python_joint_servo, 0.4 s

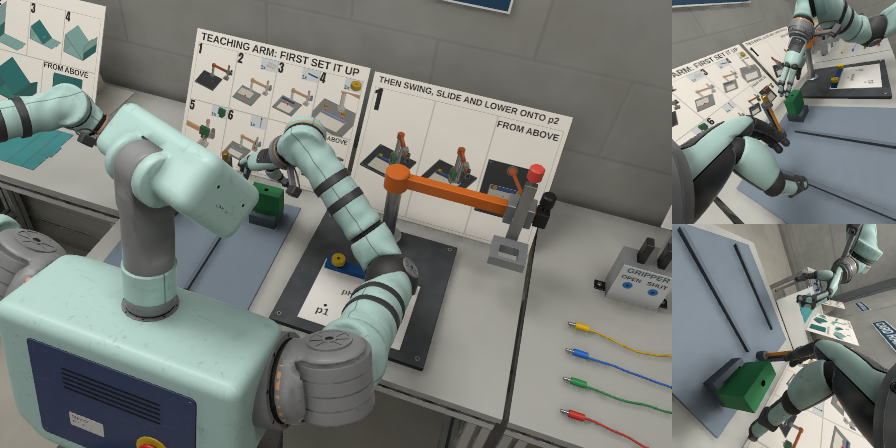R joints 77 20 -34 90 88 -95 -7, 566 68 943, 40 2 -92, -4 100 0, 81, tips 12 -10 103, 18 88 105, 4 90 105. L joints 67 99 -56 111 149 -58 1, 466 278 946, -26 -33 -91, -78 62 0, 44, tips 13 -11 104, 18 -68 106, 3 -68 105. Torso joints 166. Base. Camera -292 -337 1753, 69 20 -70, 34 -94 6
right.servo_j([1.340, 0.351, -0.590, 1.566, 1.536, -1.659, -0.120])
right.gripper.move(0.081)
right.move_thumb(0.012, -0.010, 0.103)
right.move_index(0.018, 0.088, 0.105)
right.move_middle(0.004, 0.090, 0.105)
left.servo_j([1.168, 1.735, -0.976, 1.933, 2.600, -1.017, 0.012])
left.gripper.move(0.044)
left.move_thumb(0.013, -0.011, 0.104)
left.move_index(0.018, -0.068, 0.106)
left.move_middle(0.003, -0.068, 0.105)
torso.move(0.166)
base.move(0.000, 0.000, 0.000)

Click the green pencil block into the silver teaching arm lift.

right.servo_j([1.271, 0.319, -0.608, 1.535, 1.449, -1.573, -0.203])
right.gripper.move(0.080)
right.move_index(0.018, 0.089, 0.104)
left.servo_j([1.168, 1.735, -0.976, 1.934, 2.600, -1.017, 0.013])
left.gripper.move(0.045)
left.move_thumb(0.013, -0.011, 0.105)
left.move_middle(0.003, -0.069, 0.105)
